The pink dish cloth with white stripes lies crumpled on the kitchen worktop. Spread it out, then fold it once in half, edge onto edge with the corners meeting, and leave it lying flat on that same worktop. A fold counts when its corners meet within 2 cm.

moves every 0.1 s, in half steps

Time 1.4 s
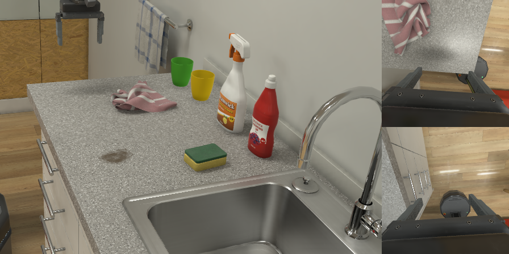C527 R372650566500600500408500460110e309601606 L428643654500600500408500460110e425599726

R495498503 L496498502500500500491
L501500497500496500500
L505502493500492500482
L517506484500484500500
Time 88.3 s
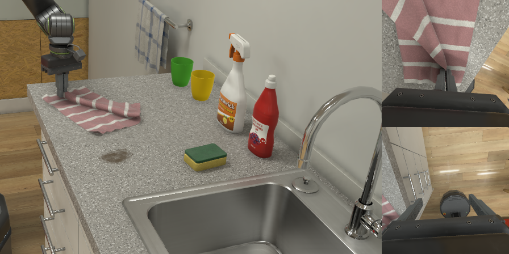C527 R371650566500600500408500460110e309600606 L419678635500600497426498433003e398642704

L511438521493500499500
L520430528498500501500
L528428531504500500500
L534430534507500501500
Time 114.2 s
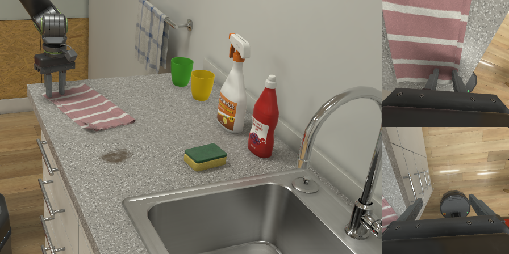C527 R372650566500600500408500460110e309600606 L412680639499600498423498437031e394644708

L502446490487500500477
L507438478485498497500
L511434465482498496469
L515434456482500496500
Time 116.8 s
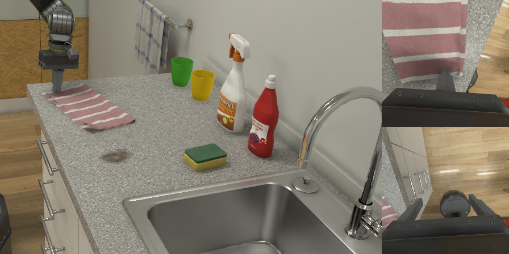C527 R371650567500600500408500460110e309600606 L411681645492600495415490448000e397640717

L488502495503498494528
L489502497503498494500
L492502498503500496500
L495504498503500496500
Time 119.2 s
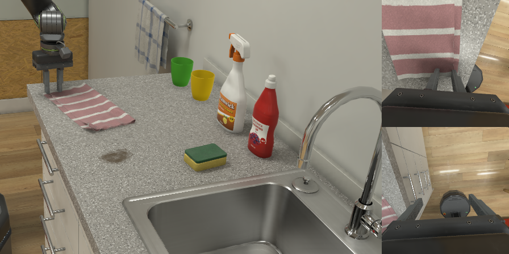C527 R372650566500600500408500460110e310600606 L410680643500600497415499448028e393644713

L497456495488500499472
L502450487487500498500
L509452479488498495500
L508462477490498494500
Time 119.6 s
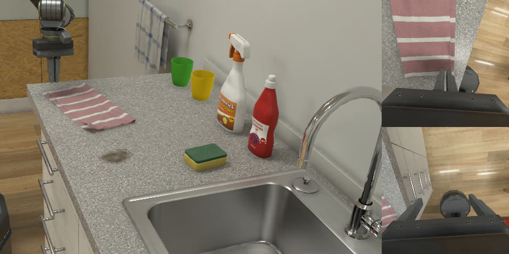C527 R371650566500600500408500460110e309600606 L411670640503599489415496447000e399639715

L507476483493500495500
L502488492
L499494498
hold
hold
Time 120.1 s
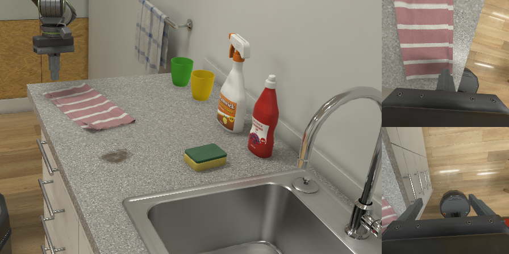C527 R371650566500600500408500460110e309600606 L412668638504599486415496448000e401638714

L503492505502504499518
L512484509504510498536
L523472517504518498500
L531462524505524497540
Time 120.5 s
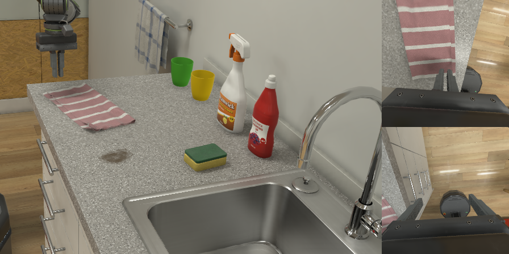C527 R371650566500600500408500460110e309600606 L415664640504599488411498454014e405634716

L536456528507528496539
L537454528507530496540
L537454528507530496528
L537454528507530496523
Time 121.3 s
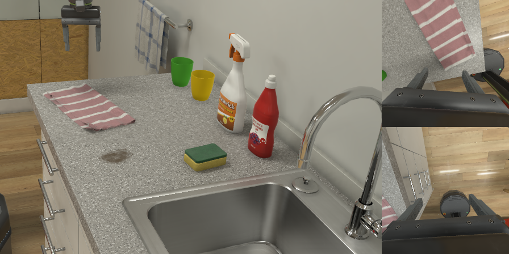C527 R371650566500600500408500460110e309600606 L432647651506600496400506494081e423604725

L506488506
hold
hold
hold
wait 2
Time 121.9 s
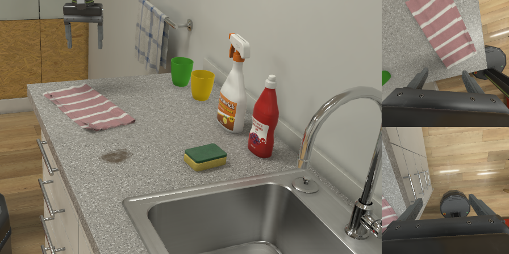C527 R371650566500600500408500460110e309600606 L433645652506600496400506497081e424602726

L496500505
hold
hold
hold
L504504486500492500488
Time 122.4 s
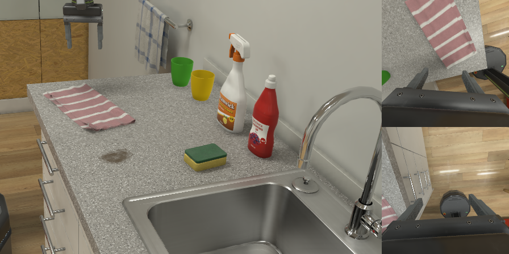C527 R371650566500600500408500460110e309600606 L433646652506600496400506497081e424602726

L510512468499484503477
L514522445498476505500
L519528431498470505465
L521530425498468505500
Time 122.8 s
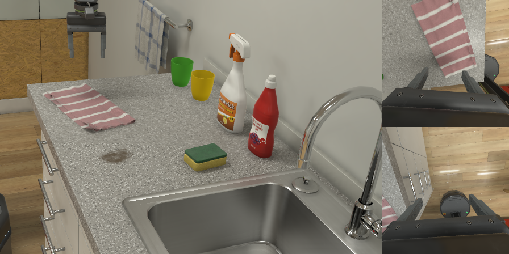C527 R372650566500600500408500460110e309600606 L437651641503600496402502480073e421616712

L520530423498466505461
L521530425497466504500
L522530427497466504479
L522530427497466504500
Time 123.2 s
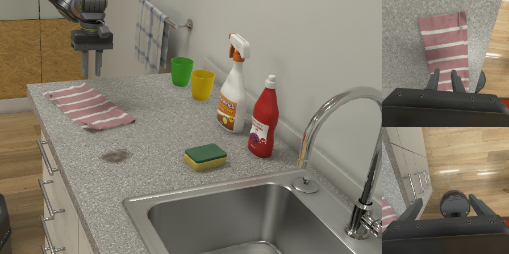C527 R371650566500600500408500460110e309601606 L442658624499600496410497456023e415625691

L523530424497466504488
L523530424497466504500
L523528424497466504489
L523528424497466504500
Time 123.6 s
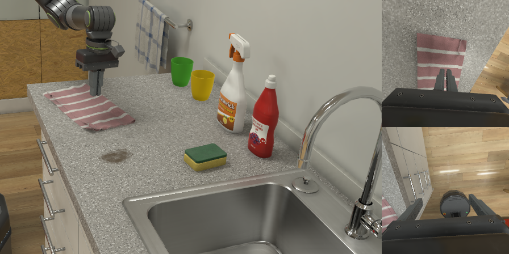C527 R372650566500600500408500460110e309601606 L447665607496600494425493434000e412624672

L523530429497466504500
L518536445497472504500
L511542462498482501500
L507544483497490499500
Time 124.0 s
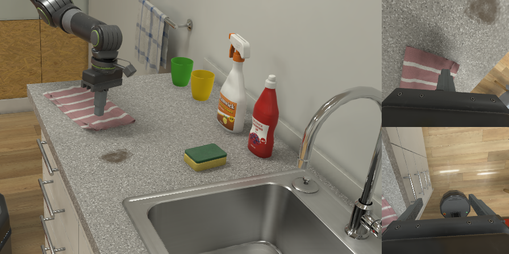C527 R372650566500600500408500460110e309601606 L452674594493600493440490421000e409616656

L501542497
L500530504
L497514504499500498511
L493502499
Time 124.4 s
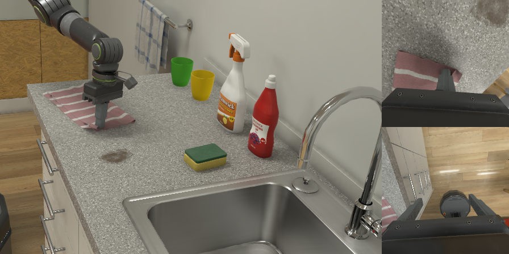C527 R372650566500600500408500460110e309601606 L452681593494599492441489420000e408615653

L489498497501500497521
L488498495503500496500
L488500495505500497515
L489500497507500496500
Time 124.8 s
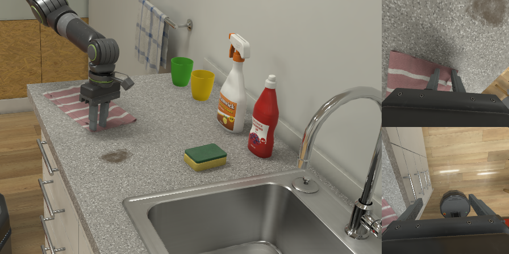C527 R371650566500600500408500460110e309601606 L451681591496600494441492420032e406615651

L490500498
L491500500504500498500
L493500504504500498500
L493500504
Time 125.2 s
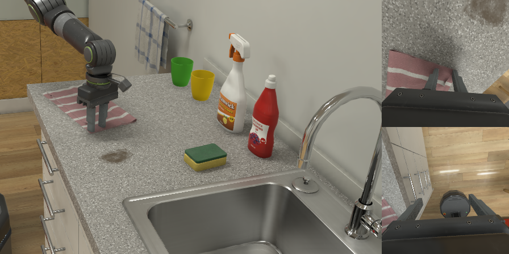C527 R372650566500600500408500460110e309601606 L450681590498600497440496420032e405614648

hold
L496500505503500496500
L496500505504500495500
L494500506504500498500
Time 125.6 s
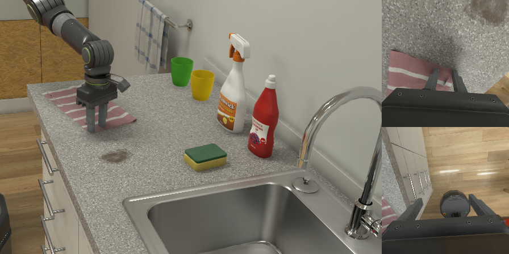C527 R371650566500600500408500460110e309601606 L450681590500600499440499420032e404613647

L494500506502500499500
hold
hold
hold
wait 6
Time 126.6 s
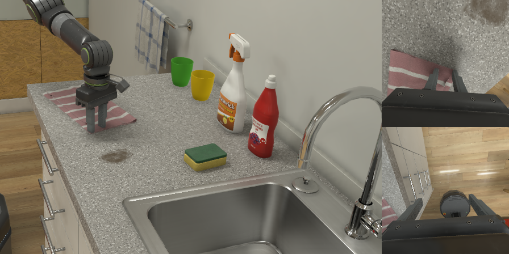C527 R371650566500600500408500460110e309601606 L450682590501600500440500420032e404613647

L496498505
L494490506
L494478506500500500514
L497460506
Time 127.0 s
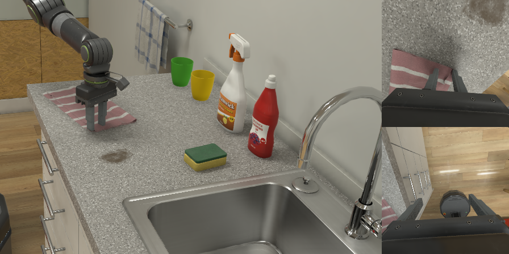C527 R372650566500600500408500460110e309601606 L450679590500600500440500420032e404614648

L496440505500502500537
L494426506499504498500
L493420504497506499535
L494418506497508499500
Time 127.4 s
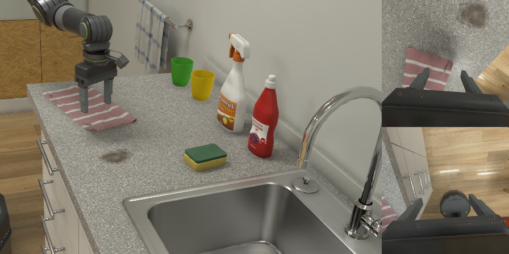C527 R372650566500600500408500460110e309601606 L450663591501600499437500422080e407615652

L496422505498508496500
L495440503499508498500
L495460503
L496478502500502500500
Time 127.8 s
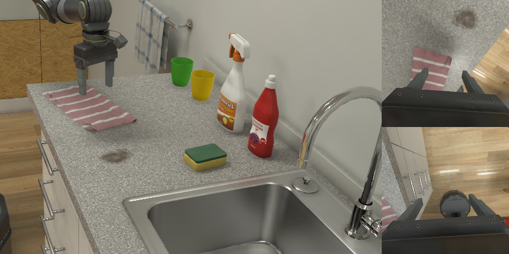C527 R372650566500600500408500460110e309601606 L450652591502600498434500425080e410613653

hold
hold
hold
hold
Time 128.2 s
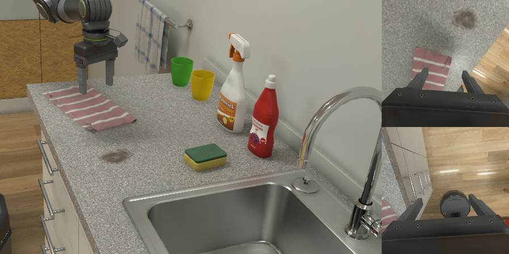C527 R372650566500600500408500460110e309601606 L450652591503600498434500425080e410613653

hold
hold
hold
hold
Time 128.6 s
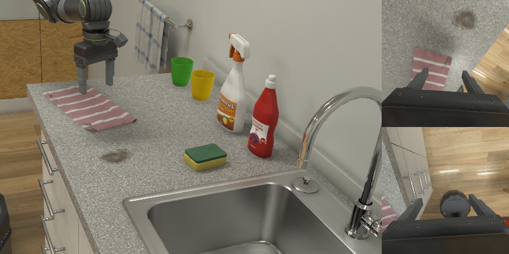C527 R372650566500600500408500460110e309601606 L450652591503600498434500425080e410613653

done
